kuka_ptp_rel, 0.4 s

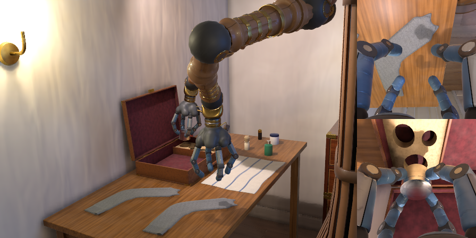R joints -38 77 118 83 112 53 86, 765 -266 898, 21 -3 -98, 79 60 16, 55, tips 0 -38 179, 37 0 178, 1 37 179, -37 0 178. L joints 66 85 -135 131 53 -62 112, 407 301 929, 0 0 -100, -82 -58 0, 80, tips 0 50 179, 49 0 179, 0 -49 179, -49 0 179. Torso joints 524. Base. Camera -35 1590 1484, 40 -88 -25, -92 -40 -5

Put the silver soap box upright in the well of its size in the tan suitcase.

R: PTP_REL {A1 0.98, A2 -1.51, A3 0.61, A4 -2.29, A5 0.53, A6 -1.17, A7 0.38}
R: GRIP(40.2)
L: GRIP(79.3)
